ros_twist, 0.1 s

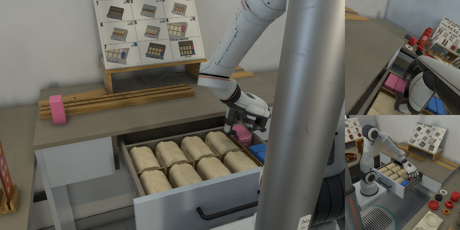R 499 -173 88, 16 -7 -98, 0 -100 8, 33, tips 22 29 160, 22 104 161, 9 62 106, -14 57 94, -30 55 84. Base. Camera -231 335 583, 85 -30 -44, -34 -94 -1

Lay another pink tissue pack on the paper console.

twist: {linear: {x: 0.005, y: -0.003, z: -0.006}, angular: {x: 0.00, y: 0.00, z: 0.00}}
gripper: {position: 0.033}
thumb: {thumb_x: 0.000, thumb_y: 0.000, thumb_z: 0.000}
index: {index_x: 0.000, index_y: 0.000, index_z: 0.000}
middle: {middle_x: 0.000, middle_y: 0.000, middle_z: 0.000}
ring: {ring_x: 0.000, ring_y: 0.000, ring_z: 0.000}
little: {little_x: 0.000, little_y: 0.000, little_z: 0.000}
cmd_vel: {linear: {x: 0.000, y: 0.000}, angular: {z: 0.00}}
